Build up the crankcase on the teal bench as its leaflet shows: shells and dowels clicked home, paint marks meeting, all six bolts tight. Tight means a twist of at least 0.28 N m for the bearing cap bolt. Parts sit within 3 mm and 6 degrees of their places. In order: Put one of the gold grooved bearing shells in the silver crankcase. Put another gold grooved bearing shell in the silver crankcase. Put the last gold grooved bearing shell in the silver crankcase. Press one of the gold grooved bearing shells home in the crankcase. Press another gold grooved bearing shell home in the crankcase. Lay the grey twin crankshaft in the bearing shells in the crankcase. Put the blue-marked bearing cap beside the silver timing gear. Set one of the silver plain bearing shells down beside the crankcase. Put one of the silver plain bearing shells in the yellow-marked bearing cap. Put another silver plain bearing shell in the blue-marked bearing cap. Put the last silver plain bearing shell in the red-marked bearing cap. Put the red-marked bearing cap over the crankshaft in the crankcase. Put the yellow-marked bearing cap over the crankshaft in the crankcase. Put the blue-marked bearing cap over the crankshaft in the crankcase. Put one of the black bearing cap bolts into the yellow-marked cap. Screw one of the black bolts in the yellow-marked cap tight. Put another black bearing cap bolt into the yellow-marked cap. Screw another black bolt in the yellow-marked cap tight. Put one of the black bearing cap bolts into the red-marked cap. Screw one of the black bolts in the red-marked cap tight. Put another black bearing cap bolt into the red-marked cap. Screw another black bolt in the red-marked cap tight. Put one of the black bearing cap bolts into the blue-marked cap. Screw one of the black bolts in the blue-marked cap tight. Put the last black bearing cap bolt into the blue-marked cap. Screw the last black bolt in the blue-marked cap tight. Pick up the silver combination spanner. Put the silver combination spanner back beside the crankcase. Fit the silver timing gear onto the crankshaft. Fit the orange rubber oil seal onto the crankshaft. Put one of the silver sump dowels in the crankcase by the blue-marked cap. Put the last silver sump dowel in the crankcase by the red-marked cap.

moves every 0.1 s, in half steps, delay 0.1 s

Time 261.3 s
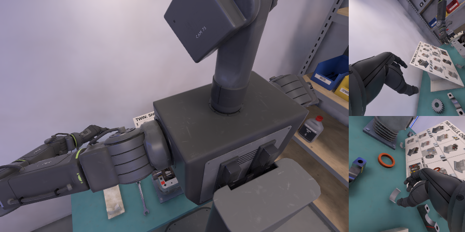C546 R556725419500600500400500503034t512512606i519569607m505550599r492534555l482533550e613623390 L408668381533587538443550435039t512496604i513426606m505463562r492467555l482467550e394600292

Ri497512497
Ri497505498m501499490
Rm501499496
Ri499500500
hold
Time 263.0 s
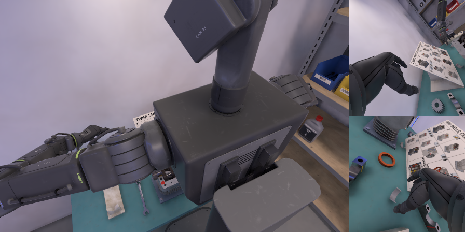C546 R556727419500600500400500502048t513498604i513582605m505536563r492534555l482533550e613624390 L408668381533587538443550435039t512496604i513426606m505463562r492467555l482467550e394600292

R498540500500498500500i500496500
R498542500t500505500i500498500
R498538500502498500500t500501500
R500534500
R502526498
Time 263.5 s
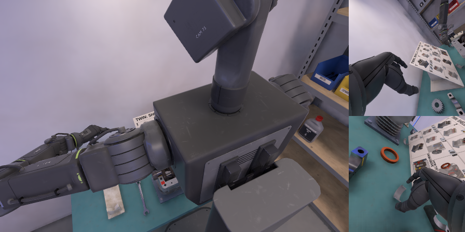C546 R555735419500600500400500501041t513503604i513577606m505536563r492534555l482533550e608631388 L408668381533587538443550435039t512496604i513426606m505463562r492467555l482467550e394600292

R502520498
R502512498500500500500
hold
hold
hold
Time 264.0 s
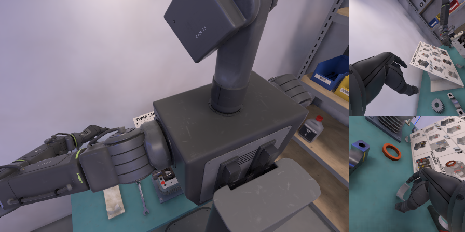C546 R555738419500600500400500500041t513503604i513577606m505536563r492534555l482533550e605635387 L408668381533587538443550435039t512496604i513426606m505463562r492467555l482467550e394600292

hold
hold
hold
R500498500
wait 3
Rt500503501i500499500
Rt500509501i500493500
Rt500512500i500489500
Ri500490500
Rt500507500i500490500
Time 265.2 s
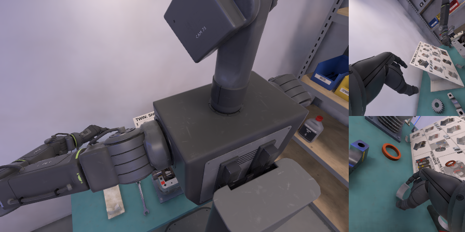C546 R555738419500600500400500500031t513510605i513570606m505536563r492534555l482533550e605635387 L408668381533587538443550435039t512496604i513426606m505463562r492467555l482467550e394600292

Rt500499500i500497500
Rt500504499i500494499m500500498r500500499l500500499
Rt501510498i501491498m500500497r500500497l500500498
Rt501511498i501491498
Rt501514498i501488498m500500497l501500498
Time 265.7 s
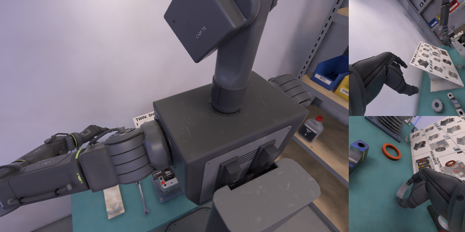C546 R555738419500600500400500500024t513513604i513564605m505536561r492534554l482533549e605635387 L408668381533587538443550435039t512496604i513426606m505463562r492467555l482467550e394600292

Rm500500497r500500498l501500498
Rr500500498
Rt500512498m500500497r500500498l500500498
hold
Rm500500497r500500498l500500498
hold
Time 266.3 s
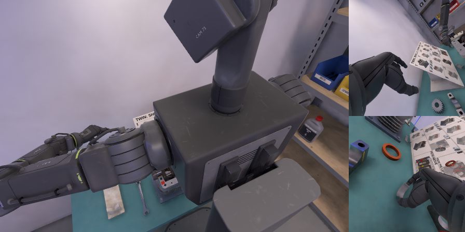C546 R555738419500600500400500500023t513515604i513564605m505536556r492534550l483533546e605635387 L408668381533587538443550435039t512496604i513426606m505463562r492467555l482467550e394600292

hold
Rm500501499r500501498l500501499
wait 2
R502484498
R502468498e520472513
R504446498
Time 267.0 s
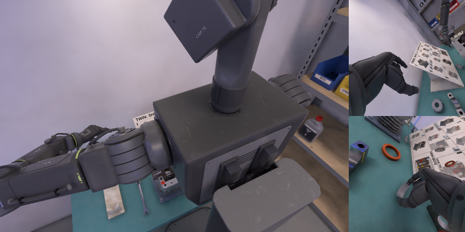C546 R555737419500600500400500501023t513515604i513564605m505537553r492535548l482534543e605634387 L408668381533587538443550435039t512496604i513426606m505463562r492467555l482467550e394600292

R504432492500498500500
R505432474500494500500
R509444452500490500500
R514464430498486502500
R516482420498484502500
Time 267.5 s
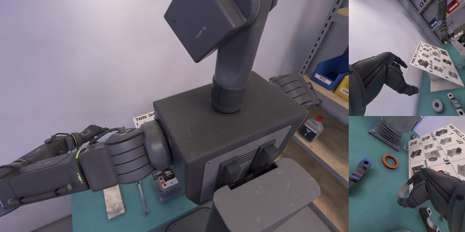C546 R556725415501600501400501497023t512515604i513564605m505537553r492535548l482534543e614623390 L408668381533587538443550435039t512496604i513426606m505463562r492467555l482467550e394600292

R517492413498482502500e526480485
R517496411500482500500
R517498409500480500500
R517502411498482500500
R516512425498484500500
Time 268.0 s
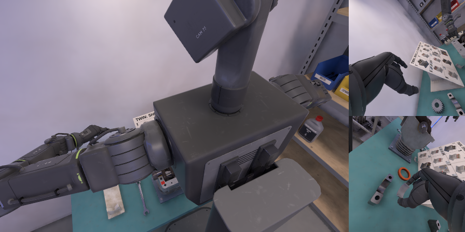C546 R560723397500600501401500484023t512515604i513564605m505537553r492535548l482534543e620618387 L408668381533587538443550435039t512496604i513426606m505463562r492467555l482467550e394600292

R512522444498488500500
R507528466
R504526484
R502518494
hold
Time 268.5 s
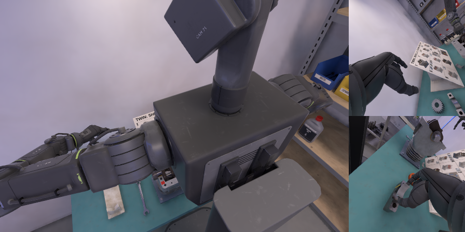C546 R562728388500600500402500478023t512515604i513564605m505537553r492535548l482534543e620621383 L408668381533587538443550435039t512496604i513426606m505463562r492467555l482467550e394600292

hold
hold
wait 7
R502502500
R502504500500498500500
R502506500
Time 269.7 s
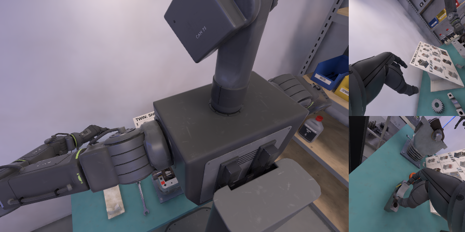C546 R562729388500600500403500478023t512515604i513564605m505537553r492535548l482534543e620622383 L408668381533587538443550435039t512496604i513426606m505463562r492467555l482467550e394600292

R502506500502496500500
R502506500
R502506500
R502504500500498500500
hold
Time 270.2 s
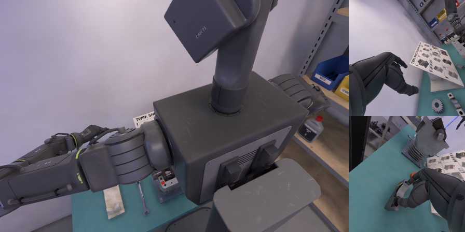C546 R562730388500600501403500476023t512515604i513564605m505537553r492535548l482534543e619623383 L408668381533587538443550435039t512496604i513426606m505463562r492467555l482467550e394600292

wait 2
R500500498t501509499i501490499r500501500
Rt500504500i500496500
Rt500499500i500501500r500499500
Rt500499500r500499500
Rt500499500i500502500
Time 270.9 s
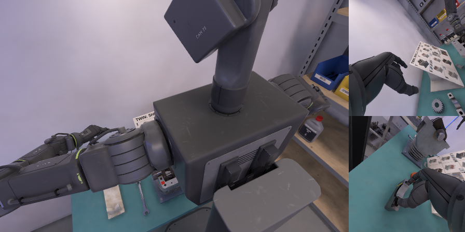C546 R562730388500600500403500475025t512513605i512566605m505537553r492534548l482534543e619623383 L408668381533587538443550435039t512496604i513426606m505463562r492467555l482467550e394600292

Rt500498500i500502500
Rt500497500i500504500
hold
Rt500498500m500500501r500500501l500500501
Rm500499505r500500503
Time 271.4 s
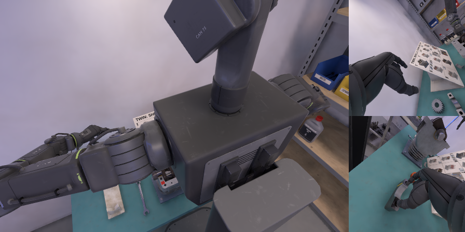C546 R562730388500600500403500475030t512510605i513570605m505537553r492534548l482534544e619623383 L408668381533587538443550435039t512496604i513426606m505463562r492467555l482467550e394600292

Rm500499506r500499503l500499504
Rm500499506r500500505
Rm500500504
Rm500501503l500500501
Rr499500502l500500502
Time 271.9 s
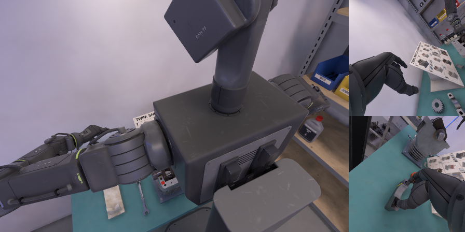C546 R562730388500600500403500475031t512509605i513570605m505536561r492534554l482533548e619623383 L408668381533587538443550435039t512496604i513426606m505463562r492467555l482467550e394600292

Rl500500502
hold
Rr500500501
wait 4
Rt500504500i500496500
Rt500505500i500495500
Ri500495500
R502498498t500504500i500495500
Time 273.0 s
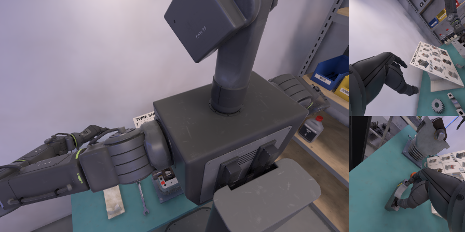C546 R562730388500600500403500475027t512512605i512567605m505537562r491534556l482533550e619623383 L408668381533587538443550435039t512496604i513426606m505463562r492467555l482467550e394600292

Rt500504500i500495500
Rt500504500i500495500
Rt500504500i500495500
Rt500504500i500499500
Rt500504500
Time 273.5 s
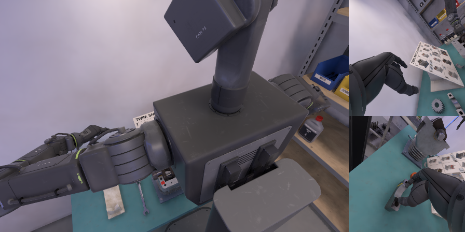C546 R562730388500600500403500475018t513518605i512561606m505537562r491534556l482533550e619623383 L408668381533587538443550435039t512496604i513426606m505463562r492467555l482467550e394600292

R502500500t500505500
Rt500505500
Rt500505500
Rt500504500
Rt500504500
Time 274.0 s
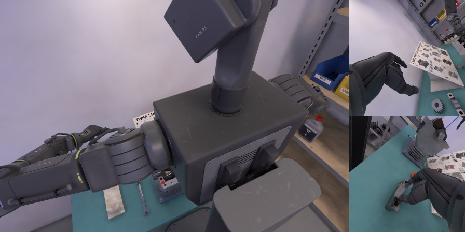C546 R562730388500600500403500475011t513525605i513562606m505537562r491534556l482533550e619623383 L408668381533587538443550435039t512496604i513426606m505463562r492467555l482467550e394600292

Rt500505500
R502498498
Rt500505500
R502496500t500505500
Rt500505500
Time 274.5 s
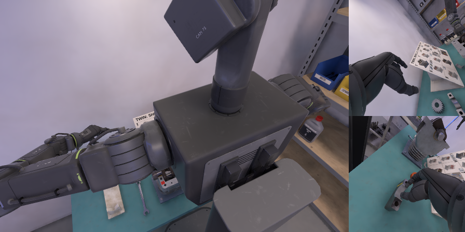C546 R562730388500600500403500475005t513532605i513561606m505537562r491534556l482533550e619623383 L408668381533587538443550435039t512496604i513426606m505463562r492467555l482467550e394600292

Ri500498500
R500498498t500505498i500493499m500500499r500500499
Rt500502500i500496500m500500501r501500500
Ri500495500m500500501r501500500
Ri500496500r500500501
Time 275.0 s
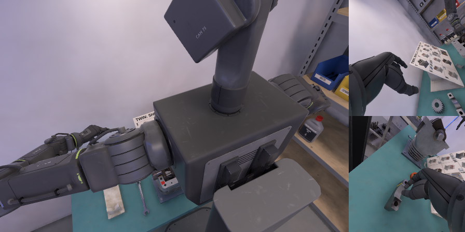C546 R562730388500600500403500475000t513537604i513556605m505537562r492534555l482533550e619623383 L408668381533587538443550435039t512496604i513426606m505463562r492467555l482467550e394600292

Ri501495500r499500500
Ri501495500
Ri501495500
Ri500495500
Ri500495500
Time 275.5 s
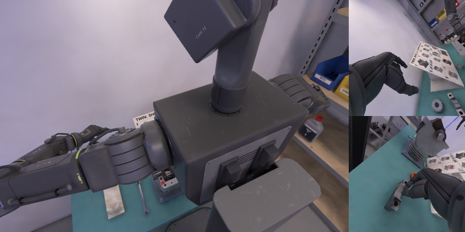C546 R562730388500600500403500475000t513537605i514550606m505537563r491534556l482533550e620623383 L408668381533587538443550435039t512496604i513426606m505463562r492467555l482467550e394600292

R502504498i500495500
R502506498i501495499
R502510498t500506498i501494498m500500499r500500499
R500510500t501509497i502491497m500500497r500500497l500500498
R500512500i501492497l501500498
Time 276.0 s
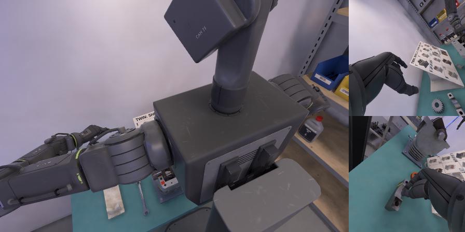C546 R562731388500600500403500475000t513536605i514545606m505537563r491534555l482533550e619624383 L408668381533587538443550435039t512496604i513426606m505463562r492467555l482467550e394600292

R502512498m500500497
R502512498m500500497r500500498l501500498
R502510498r500500498
R500510500m500500497r500500498l500500498
R500510500r500500498l500500498
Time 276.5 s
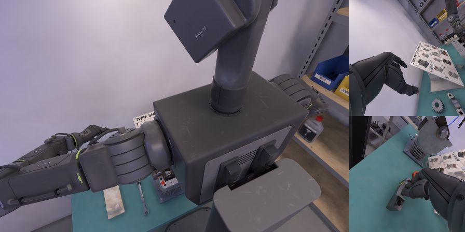C546 R562733388500600500403500475000t513537605i514545605m505537558r491534552l482533546e618626382 L408668381533587538443550435039t512496604i513426606m505463562r492467555l482467550e394600292

R500512500m500500498r500501498
R502512498m500500498l500501499
R502512498r500501499l500501499
R502512498t501508497r500501499
R502500498r500501499
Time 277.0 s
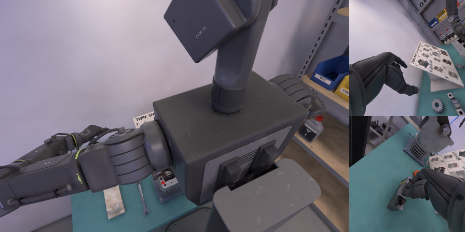C546 R562735389500600500403500475000t512537605i514545606m505537554r492534549l482534544e617627381 L408668381533587538443550435039t512496604i513426606m505463562r492467555l482467550e394600292

hold
hold
hold
hold
hold
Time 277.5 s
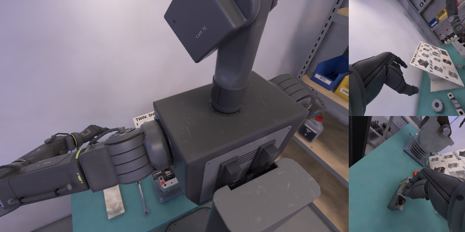C546 R562735389500600500403500475000t512537604i514545606m505537554r492535548l482534544e617627381 L408668381533587537443550435039t512496604i513426606m505463562r492467555l482467550e394601292

hold
hold
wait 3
R502480498
R502456498
R502424502
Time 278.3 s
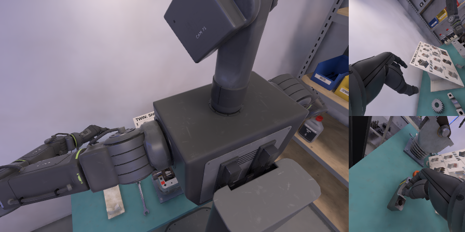C546 R562733388500600500403500475000t512537604i514545606m505537554r492535548l482534544e618627381 L408668381533587538443550435039t512496604i513426606m505463562r492467555l482467550e394600292

R502404506498504500500
R507404526496514494500
R513416550492524488500
R518434567490532484500
R522448577489538482500
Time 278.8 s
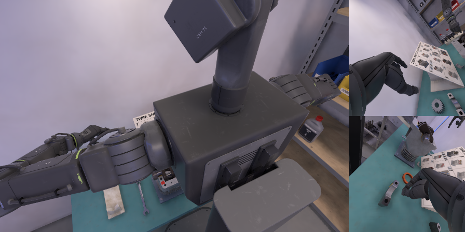C546 R563716394504600498401504483000t512537604i514545606m505537554r492535548l482534544e624612386 L408668381533587538443550435039t512496604i513426606m505463562r492467555l482467550e394600292

R524458577491540480500
R524460577493542480500e500464516
R526460575495542482500
R526460575497544482500
R526460573502544484500
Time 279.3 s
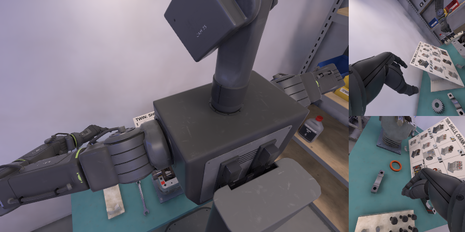C546 R568707410516598489402517511000t512537604i514545606m505537554r492535548l482534544e625604389 L408668381533587538443550435039t512496604i513426606m505463562r492467555l482467550e394600292

R528458571504544484500
R526458569506544486500
R526458569508544486500
R526456567508544488500
R526456565510544490500
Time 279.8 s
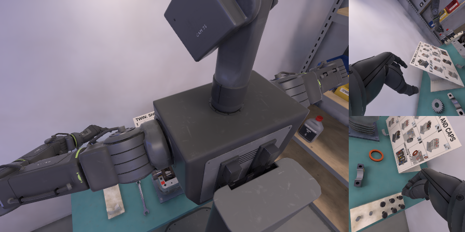C546 R574699424522596486413526541000t512537604i514545606m505537554r492535548l482534544e626599389 L408668381533587538443550435039t512496604i513426606m505463562r492467555l482467550e394600292

R526454565512544492500
R526454563514544494500
R526452563514544496500
R526452563516544498500
R526450561516544500500
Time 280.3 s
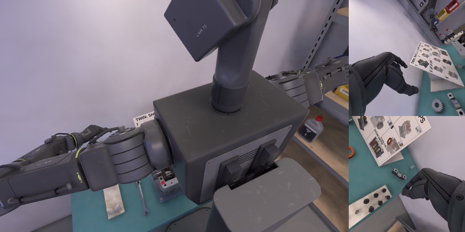C546 R579689438523596486432526568000t512537604i514545606m505537554r492535548l482534544e628595388 L408668381533587538443550435039t512496604i513426606m505463562r492467555l482467550e394600292

R526448561518544499500
R526448559520542501500
R528446557520542501500
R528444555522540503500
R528442553522540505500
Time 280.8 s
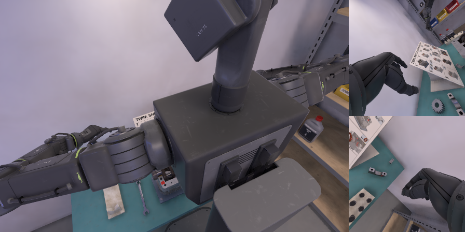C546 R584679451519598492456516589000t512537604i514545606m505537554r492535548l482534544e629592387 L408668381533587538443550435039t512496604i513426606m505463562r492467555l482467550e394600292

R523446547520536505500
R521452541518532505500
R517464532514524504500
R513472522512518504500
R506484512
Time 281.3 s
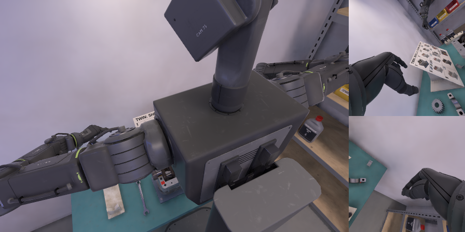C546 R588669461514599501478502597000t512537604i514545606m505537554r492535548l482534544e630590386 L408668381533587538443550435039t512496604i513426606m505463562r492467555l482467550e394600292

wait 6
R500498496
hold
hold
hold
B500498504
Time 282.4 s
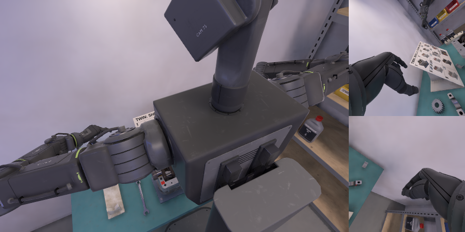C546 R589668462513599503481500598000t512537604i514545606m505537554r492535548l482534544e630590386 L408668381533587538443550435039t512496604i513426606m505463562r492467555l482467550e394600292

B499493515
R502500498 B498486530
B497479545
B496473557
B496469565
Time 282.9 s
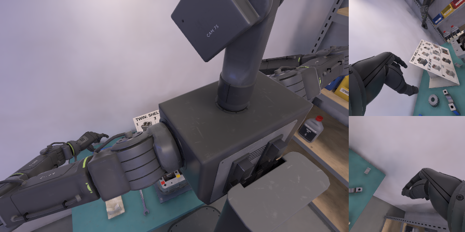C546 R578667469513599504470500596000t512537604i514545606m505537554r492535548l482534544e629589396 L408668371529587541450550429039t512496604i513426606m505463562r492467555l482467550e401600283

B496467570
B496467570
B496469566
B497473558
B497479546
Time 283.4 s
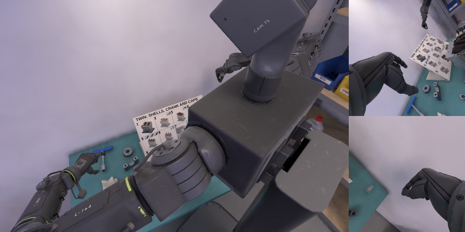C546 R553668485512599507448500585000t512537604i514545606m505537554r492535548l482534544e620590425 L413668346518587547470550419039t512496604i513426606m505463562r492467555l482467550e427600260

B498485532
B499492516
hold
hold
hold
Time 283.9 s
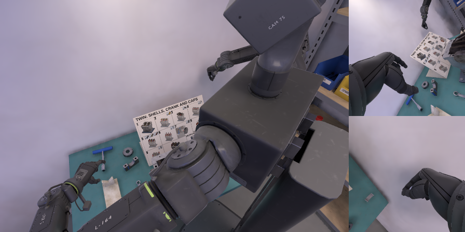C546 R544668488511599508441500581000t512537604i514545606m505537554r492535548l482534544e614590436 L415668339514587548476550417039t512496604i513426606m505463562r492467555l482467550e440600252

hold
hold
hold
hold
hold
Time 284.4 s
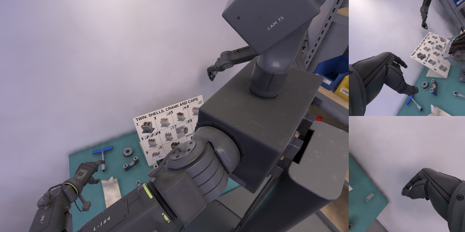C546 R544668488511599508441500581000t512537604i514545606m505537554r492535548l482534544e614590436 L415668339514587548476550417039t512496604i513426606m505463562r492467555l482467550e439600252

hold
hold
hold
R502502498 L502502498
R502512498e498514500 L502512498e500514502
R502524498e498528500 L502524498e500528502
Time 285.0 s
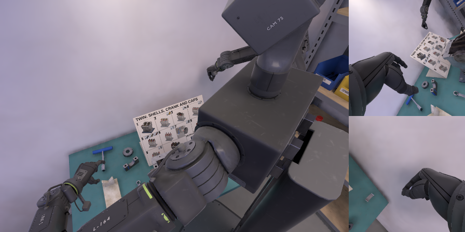C546 R544668488511599508441500581000t512537604i514545606m505537554r492535548l482534544e614590436 L415668339514587548476550417039t512496604i513426606m505463562r492467555l482467550e439600252

R500540498e498540502 L502540500e498540502
R500552500e496552502 L502552500e498552504
R500560500e496556502 L502560500e498558504
R502560500e498558502 L502560498e498560504
R502556498e498558500 L502558498e500558502
